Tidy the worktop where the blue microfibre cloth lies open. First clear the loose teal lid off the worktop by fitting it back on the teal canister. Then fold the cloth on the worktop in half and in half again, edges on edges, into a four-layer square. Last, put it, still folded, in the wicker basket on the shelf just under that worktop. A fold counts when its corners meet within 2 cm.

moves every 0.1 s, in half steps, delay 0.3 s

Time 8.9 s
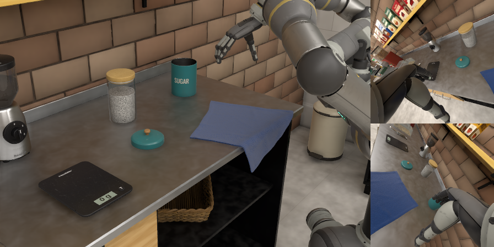C527 R570604643500600500400500493081t513490603i518589604m503590605r489590602l476588586e663593646 L533592527500600500600500507081t513510603i518411604m503410605r489410602l476412586e567576454

hold
R479510485t500503501i500497501m500496500r500496500l500497501
R448526459t500507501i500493501m500493500r500493500l500495503
R423540442t500510501i500490501m500490500r500490500l500493504
R418542438t500511500i500490500m500490500r500490500
R421540439t500510500i500490500m500489500r500490500l501494503
R424540439t500501500i500501500m500499500r500495500l501494502
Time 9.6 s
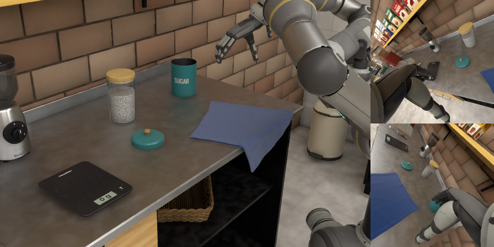C527 R563608637500600500400500493076t513495605i518583606m503584605r490584602l476584588e660592647 L533592527500600500600500507081t513510603i518411604m503410605r489410602l476412586e567576453

R421542439t500511500i500494500m500496500r500494500l500493502e417470508
R418542438t500502500i500499500m500498500r500499500l499500500
R420542437t500504500i500497500m500495500r500497500l499500499
R422540440t500502500i500499500m500499500l500500499
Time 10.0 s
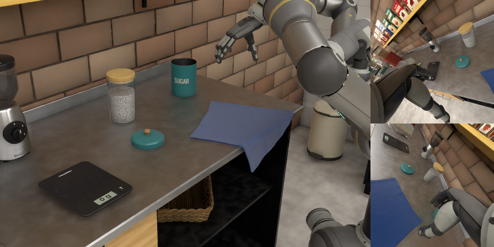C527 R546616624501600500400501493059t513504605i518576606m503575605r490574602l478574592e644586651 L533592527500600500600500507081t513510603i518411604m503410605r489410602l476412586e567576454

R422538440t501516498i500492499m500496499l500500499e405458475
R419540440t500500499i500500499m500498500l499504499e403452461
R418540438t500498500i500499500l499503499e402454453
R419540440t499492500i500502500
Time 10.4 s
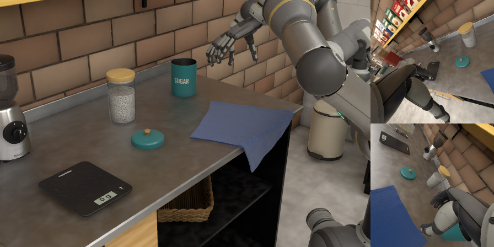C527 R529625611501600500400501493048t513510605i518571606m503571605r490570602l478570593e624579650 L533592527500600500600500507081t513510603i518411604m503410605r489410602l476412586e566576454

R421540439t500496500l500502499e399482452
R421540439l500502499e398502458
R419540440l499503499e398522465
R418540441e401538468
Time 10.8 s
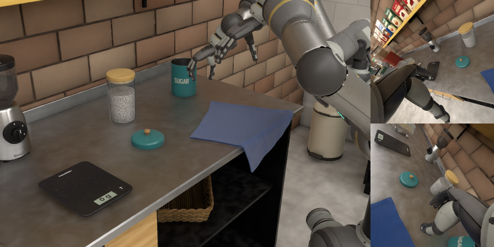C527 R512634598501600500400501493046t513511604i518569605m503569605r490570602l477570593e603570641 L533592527500600500600500507081t513510603i518411604m503410605r489410602l476412586e567576454

R418540438l499503499e405546467
R418540438e407554464
R421538439e411560463
R422538440e419568460
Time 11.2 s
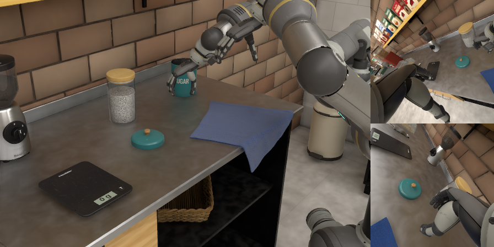C527 R495643585501600500400501493048t513509604i518570605m503569605r490570602l477569593e581574633 L533592527500600500600500507081t513510603i518411604m503410605r489410602l476412586e567576454

R419540440e423570452
R419538440e429574446
R443532455e448558456
R470518479e478528479
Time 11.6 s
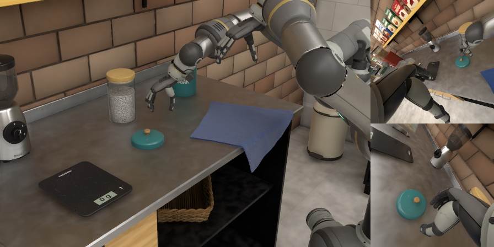C527 R477651572501600500400501493048t513509604i518570605m503569605r490570602l477569593e562587624 L533592527500600500600500507081t513510603i518411604m503410605r489410602l476412586e566576454

R495500496
hold
Rt500501500
R498520497t500505500i500496500m500496500r500496500e494518502
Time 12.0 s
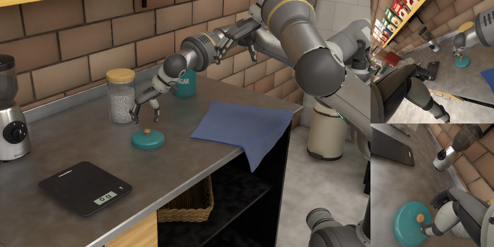C527 R467657564501600500400501493048t513509604i518570605m503569605r490570602l477569593e551598616 L533592527500600500600500507081t513510603i518411604m503410605r489410602l476412586e566576454

R498540494t500506500i500495500m500495500r500495500l499501499e491534504
R501550494i500495500m500495500r500495500l499501499e491532501
R500546497t500504500i500495500m500495500r500495500l499502498e493524500
R500532497t500504500i500496500m500495500r500495500
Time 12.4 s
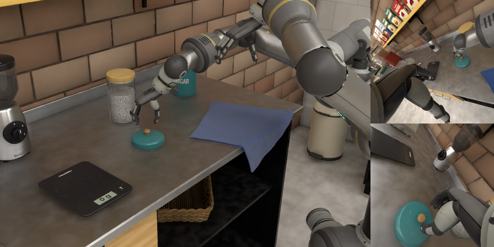C527 R468659564500600500400500493043t513512604i518568605m503567605r490568602l477569593e551599616 L533592527500600500600500507081t513510603i518411604m503410605r489410602l476412586e567576453

Ri500496500m500495500r500495500l500502498
Rt500503500i500496500m500495500r500495500l500498499
Rt500503500i500496500m500495500r500495500l500495500
Rt500503500i500496500m500495500r500495500l500494500
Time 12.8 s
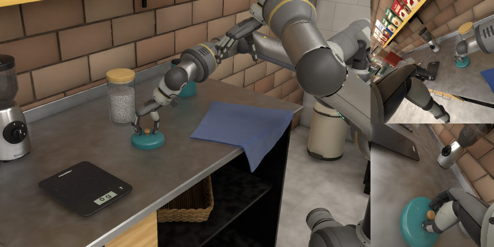C527 R468667563500600500400500493032t513517604i518562605m503561605r490561602l477570592e549605616 L533592527500600500600500507081t513510603i518411604m503410605r489410602l476412586e566576454

Rt500503500i500496500m500495500r500495500l500494500
Rt500503500i500496500m500495500r500495500l500494500
Rt500503500i500496500m500495500r500495500l500494500
Rt500503500i500496500m500495500r500495500l500495500
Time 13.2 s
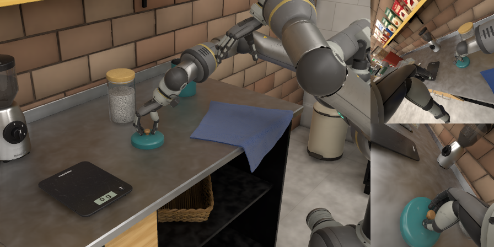C527 R468667563500600500400500493023t513520604i518557605m504555605r490555602l477565591e549605616 L533592527500600500600500507081t513510603i518411604m503410605r489410602l476412586e566576454

Rt499504500i500496500m500494499r500494500l500495500
Rt499499500i500496500m500500499r500494500l500495500
Ri500495500r500494500l500495500
Rt500499500i500495500l500495500
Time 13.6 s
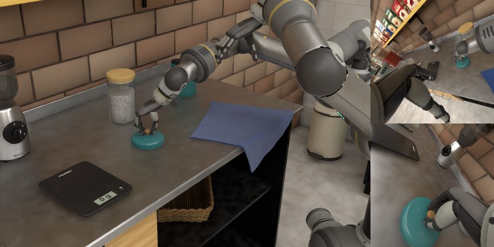C527 R468667563500600500400500493015t513523604i518552605m503550606r490549602l477557591e549605616 L533592527500600500600500507081t513510603i518411604m503410605r489410602l476412586e566576454

Ri500495500l500495500
Rt500506499i500498499m500499500r500501500l501494500
R501478504t501513497i500496498m500497499
R501442509
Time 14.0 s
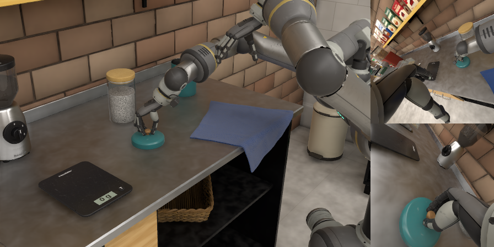C527 R468667563500600500400500493015t513521605i518547606m503550605r490542603l476551592e549605616 L533592527500600500600500507081t513510603i518411604m503410605r489410602l476412586e566576454

R507416527500504500500t501508498
R516414553500510500500t501508498i499494498m500497499
R521422574500512500500t501510497i499493497m500496498
R523428582500512500500t501512496i499492496
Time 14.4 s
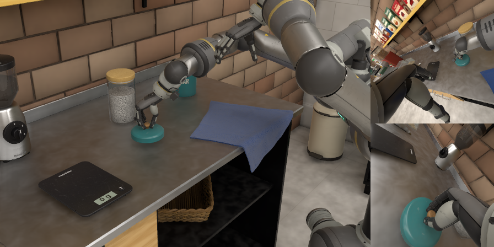C527 R468659565500600500400500493011t513525604i518547605m503550605r490543603l477546592e550602617 L533592527500600500600500507081t513510603i518411604m503410605r489410602l476412586e566576454

R524430584500514500500t501514496m500495498
R525432586500514500500t501515495i499491496
R526438590500514500500m501495498e544496547
R526448594500514500500t501516495i500491497m501494498r500499500l500499500
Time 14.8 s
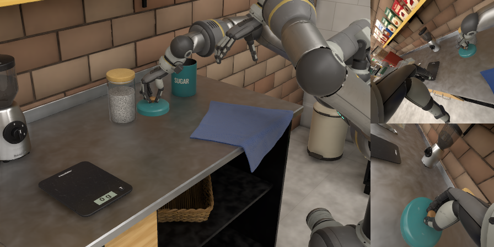C527 R472643580500600500400500502010t513525604i518546605m503549605r490544603l477546592e559595626 L533592527500600500600500507081t513510603i518411604m503410605r489410602l476412586e566576453

R527458599502514499500
R529466602502512499500
R530476607500510500500i499490496m500493497r500499500l500498500
R528486608500510500500
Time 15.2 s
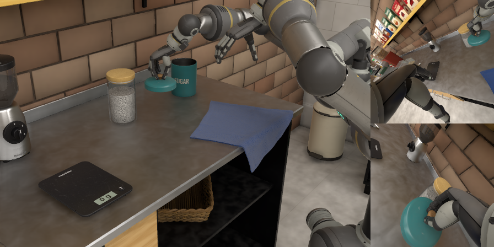C527 R478631600499600500401499513009t513526604i518546605m503549605r490543603l477545592e569593636 L533592527500600500600500507081t513510603i518411604m503410605r489410602l476412586e566576454

R528494608500510500500
R530498607500510500500
R531502608500510500500
R530502609502510499500
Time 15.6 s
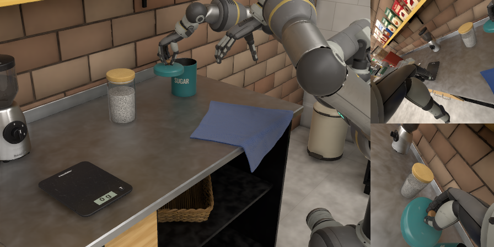C527 R484626622500600500402500521008t513527604i518545605m503549605r490542603l477543592e579596645 L533592527500600500600500507081t513510603i518411604m503410605r489410602l476412586e566576454

R528504608502508499500
R530502607500508500500e531528522
R531502608500510500500e527526520
R530502609500510500500e522522514
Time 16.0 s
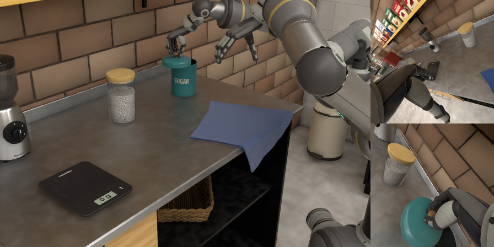C527 R491627646500600500404500527008t513526604i518545605m503549605r490542603l477543592e588601652 L533592527500600500600500507081t513510603i518411604m503410605r489410602l476412586e566576454

R523502580500508500500
R511502536
hold
R499498498
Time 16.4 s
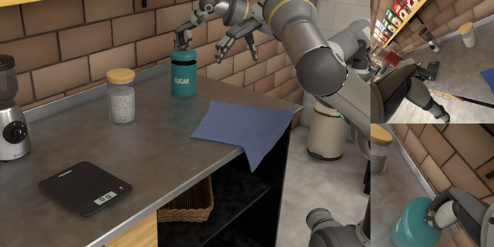C527 R497627668500600500406500534008t513527604i518545605m503549605r490542603l477543592e594606656 L533592527500600500600500507081t513510603i518411604m503410605r489410602l476412586e567576454

hold
hold
Rt500516495i499492497m501492497
R499500498
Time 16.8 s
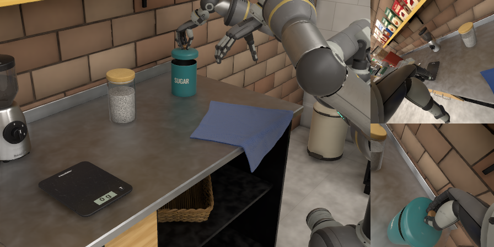C527 R498627670500600500406500535008t513527604i518545605m503549605r490542603l477543592e595607657 L533592527500600500600500507081t513510603i518411604m503410605r489410602l476412586e566576454

hold
hold
R499502498
R496518498
R494534499
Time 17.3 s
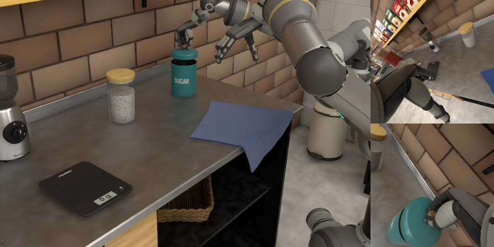C527 R498627670500600500406500535008t513527604i518545605m503550605r490542603l477543592e595607657 L533592527500600500600500507081t513510603i518411604m503410605r489410602l476412586e566576454

R496536501
R497526500
R502520499
R502522499
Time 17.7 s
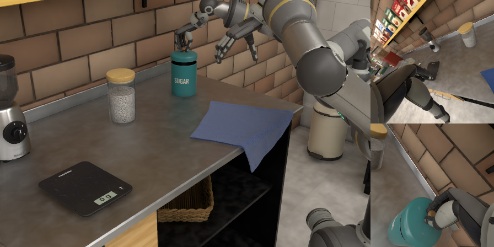C527 R497631670500600500406500535008t513527604i518545605m503550605r490542603l477543592e595608657 L533592527500600500600500507081t513510603i518411604m503410605r489410602l476412586e566576454

R498522501
R500516500
R500512500
R498512501
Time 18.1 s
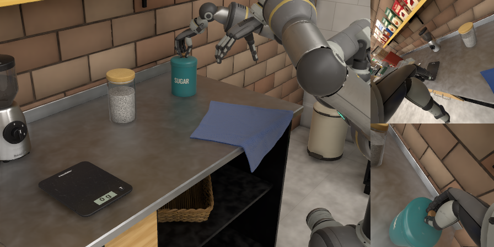C527 R497636670500600500406500535008t513527604i518545605m503550605r490542603l477543592e596610657 L533592527500600500600500507081t513510603i518411604m503410605r489410602l476412586e566576454

R498512501500500497500
hold
hold
R498510501t500512496i499494497m501493497 Lt500499501i500502501m500502500r500502500l500501501
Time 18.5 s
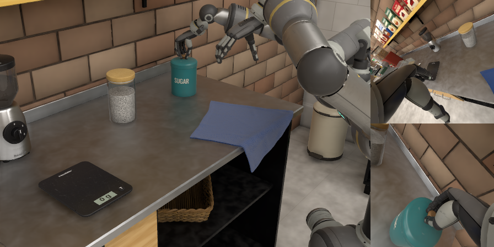C527 R497637670499600500406499535008t512527604i518545605m503549605r490542603l477543592e596610658 L534592526500600500600500507081t513510603i518411604m503410605r489410602l476412586e566576454

Rt500504499i499498499m500498499 Lt500495501i500505501m500505500r500505500l500504502
R498508501t500499500i500501500m500501500 Lt500492501i500508501m500508500r500508500l500506503
R498506501r500501500l500501500 Lt500490501i500509500m500510500r500510500l500507503
Rt500499500i500501500m500501500r500502500l500502500 Lt500490500i500509500m500511500r500510500l500505503
R500504500t500499500i500502500m500502500r500502500l500502500 Lt500490500i500510500m500511500r500510500l500506503
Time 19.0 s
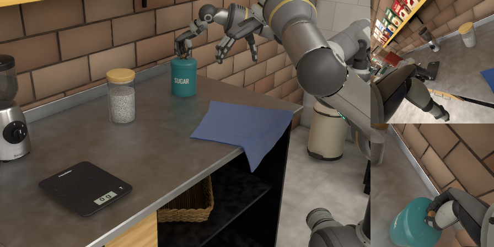C527 R497637670500600500406500535009t512526604i518545605m503549605r490542603l477543592e595610657 L533592526500600500600500507080t513507604i518415605m503414605r490414602l477415587e566576454

R500502500t500497500i500504500m500504500r500504500l500504500 Lt500489500i500510500m500511500r500511500l500507502
Rt500492500i500511500m500509500r500507500l500508500 Lt500491500i500504500m500502500r500506500l500509501
R500500500t500488500i500517500m500512500r500514500l499513500 Lt499500500m500501500r500501500l500502500
R501498502t500484501i500521500m501514501r500515500l499514501 Lt500499500i500502500m500502500r500501500l500502500
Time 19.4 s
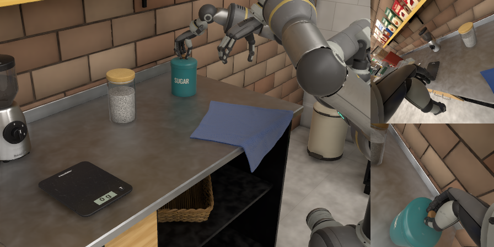C527 R497637670500600500406500535011t512525604i518547605m503551605r490544603l477545592e595610657 L533592527500600500600500507054t513494605i518428605m503428605r490427602l476423591e566576454

Ri499520499r500516500l500514500 Lt500494500i500504500r500502500l500502500
R500492500t500497500i499506500m500504500r500509500l501510500 L498506504t501480497i500510499m500505499l500503500
R500472500t500502500i500497501r500505499l501507499 L484536526500506500500t500500499i500501500m500501500
R502452496t500503500l500503500 L472570550500510500500t500506500
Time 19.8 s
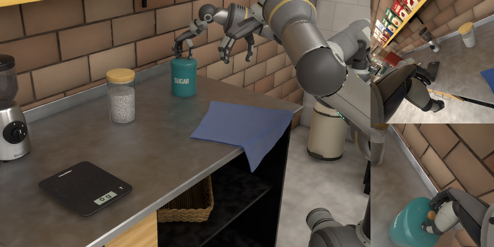C527 R497637670500600500406500535042t512511604i518567605m503565605r490559603l476560592e596610657 L533592527500600500600500507045t513489605i518432605m503432605r490431602l477429592e566576454

R516452478r500501500 L464588563500512500500
R538464457 L464590563500514500500e464538539
R559480438 L467586563500514500500i500499500e466538539
R569496425500498500500 L467586563500514500500e469538542
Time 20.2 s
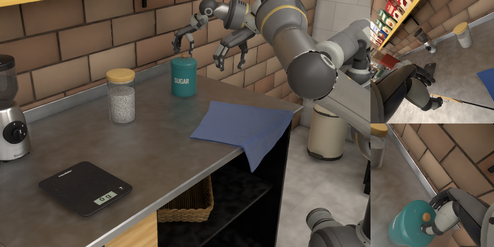C527 R498630669500600500406500535044t512511604i518568605m503567605r489566602l477569592e595608657 L529602534500600500600500502039t513485604i518435605m503434605r490433602l477431592e563579457

R566520428500494500500 L464590563500514500500
R559538435499488498500 L464588563501514502500
R552558445499476498500 L465586565501512502500
R540576456499466498500 L464586563500512500500
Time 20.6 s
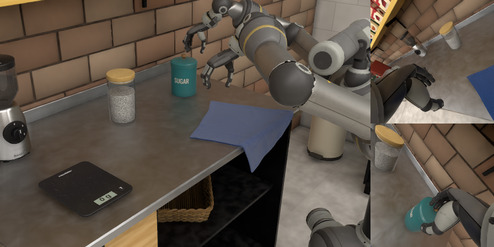C527 R510627656500600501406500534043t512512604i518567605m503567605r489567602l477569592e603612660 L522620547501600500600499492041t513487604i518433605m503433605r490433602l477431592e555587465

R531588465499464498500 L464588563500514500500e480548551
R528590467500464500500e543550501 L466588562501514502500e485548551
R526586471498466501500 L468588558501514502500e487552551
R522582479498472501500 L473590552500512500500
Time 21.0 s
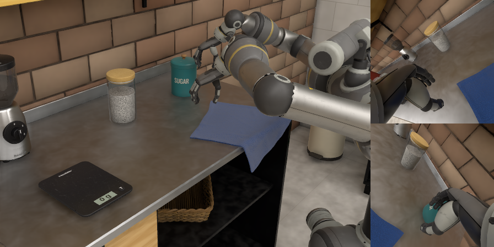C527 R520640645500600500401500515043t512512604i518567605m503567605r489567602l477569592e612624662 L515639561501600499598499482042t513487604i518433605m503433605r490433602l477431592e549598476

R512584486499484498500 L483592535e489576530
R504580492 L490586517
R502552496500500500500 L495554504503500500500
hold
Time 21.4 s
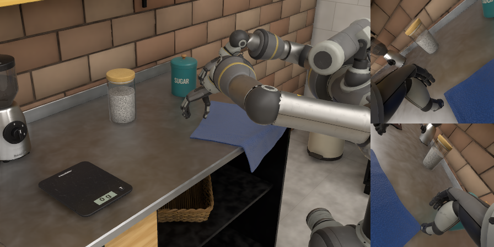C527 R525658639499600500400499493043t512512604i518567605m503567605r489567602l477569592e621634662 L508658573500600499596499473042t513487604i518433605m503433605r490433602l477431592e547609487

L502500499
hold
hold
hold
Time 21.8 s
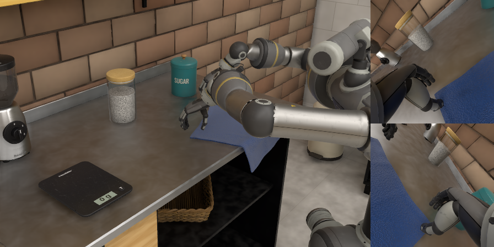C527 R526667639500600500400500493043t512512604i518567605m503567605r489567602l477569592e623637662 L508667574500600500596500473042t513487604i518433605m503433605r490433602l477431592e546619489

R501498502 L501498502
hold
hold
hold
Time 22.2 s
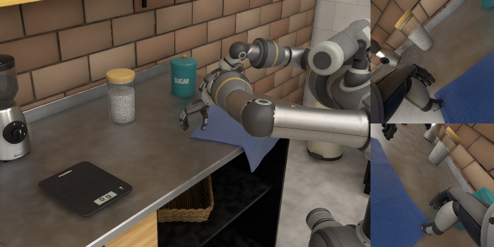C527 R525667639500600500400500493043t512512604i518567605m503567605r489567602l477569592e623637662 L508667574500600500596500473042t513487604i518433605m503433605r490433602l477431592e546619489

hold
R500516503t500504500i500496500m500497500r500496500l500497500 L498516497t500496500i500504500m500504500r500504500l500504500e500524497
R498532504t500505500i500495500m500495500r500495500l500496500 L495532494t500495500i500505500m500505500r500505500l500506500e498544494
R498536501t500505500i500495500r500495500l500496500 L495536494t500495500i500505500m500505500r500505500e499540496
R500530500t500504500i500495500m500496500r500495500l500496500 L496528498t500496500i500505500m500505500r500505500l500506500
R501514502t500504500i500495500m500496500r500495500l500496500 L500514500t500496500i500506500m500505500r500505500l500505500
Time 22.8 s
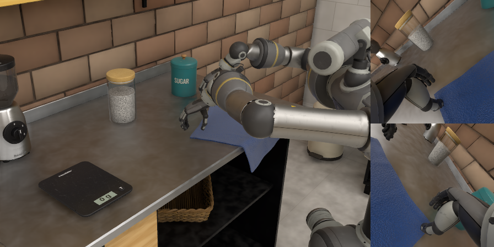C527 R525668639500600500400500493041t512512604i518566605m503566605r489566602l477568592e623637662 L507668574500600500596500473040t513487604i518434605m503434605r490434602l477432592e546620489

Rt500504500i500495500m500496500r500495500l500496500 Li500506500m500505500r500505500l500505500
Rt500504500i500495500m500496500r500494500l500495500 Lt500497500i500506500m500505500r500505500l500505500
R500506503i500495500m500496500r500494500l500495500 L497506500t500496500i500506500m500505500r500505500l500505500
Rt500505500i500495500m500496500r500494500l500495500 Li500506500m500505500r500505500l500505500
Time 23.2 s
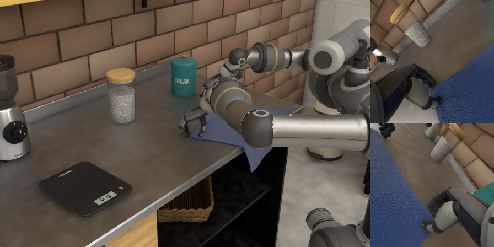C527 R526673639499600500400499493029t513518604i518559605m503560605r489559602l476562592e624637662 L507673573500600500596500473027t512481604i518441606m504441605r490441602l477440592e546626488

R498506504t500505500i500494500m500496500r500494500l501494500 Lt500495500i500506500m500505500r500505500l500505500
R498506504t500506500i500494500m500496500r500494500l501494500 Lt500494500i500506500m500505500r500505500l500505500
Rt499506500i500494500m500496501r500494500l500494500 Lt500494500i500506500m500505500r500505500l500505500
R500508503t499507500i500494500m500496501r500494500l500494500 Lt500493500i500507500m500505500r500505500l500505500
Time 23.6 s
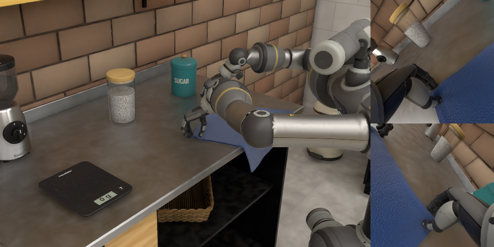C527 R526673639500600500400500493022t513519605i518553606m503555605r489552602l476556592e624637662 L507673573500600501596500473020t512480605i518449606m504447605r490447602l477446592e546626488

R500508503t499508499i500494499m500495500r500494500l500494500 Lt501492500i500507499m500506500r500505500l500505500
R499508506t499503499i500493498m500494499r500494499l500494500 Lt501492499i500506498m500506500r500506500l500505500
Ri500494498m500494499l500494500 Lt500496499m500506500r500506500l500505500
Rm500495500l500495500 Lt501489497m500502498r500505500l500505500
